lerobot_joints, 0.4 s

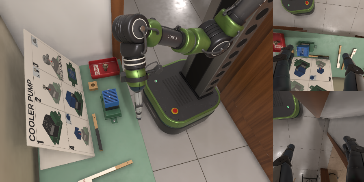R joints 17 16 60 -12 -114 -18, 453 -357 714, 0 0 -100, 100 0 0, 126, tips 0 -75 146, 12 74 147, -12 74 147. L joints -5 22 98 -43 -108 -115, 586 252 990, 0 1 -100, 20 98 1, 126, tips 0 75 146, 12 -74 147, -12 -74 147. Torso joints 666. Camera 780 554 1624, -29 -42 -86, -89 45 8
{"right_j1.pos": 17.1, "right_j2.pos": 15.9, "right_j3.pos": 60.1, "right_j4.pos": -12.0, "right_j5.pos": -114.2, "right_j6.pos": -18.3, "right_grip.pos": 100, "right_thumb_x.pos": 0.0, "right_thumb_y.pos": -74.8, "right_thumb_z.pos": 145.6, "right_index_x.pos": 11.5, "right_index_y.pos": 73.6, "right_index_z.pos": 146.7, "right_middle_x.pos": -11.5, "right_middle_y.pos": 73.6, "right_middle_z.pos": 146.7, "left_j1.pos": -4.6, "left_j2.pos": 21.9, "left_j3.pos": 98.3, "left_j4.pos": -42.7, "left_j5.pos": -108.4, "left_j6.pos": -115.0, "left_grip.pos": 100, "left_thumb_x.pos": 0.0, "left_thumb_y.pos": 75.1, "left_thumb_z.pos": 145.7, "left_index_x.pos": 11.5, "left_index_y.pos": -74.1, "left_index_z.pos": 147.1, "left_middle_x.pos": -11.5, "left_middle_y.pos": -74.1, "left_middle_z.pos": 146.7, "t1.pos": 666.3}

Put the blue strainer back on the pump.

{"done": true}
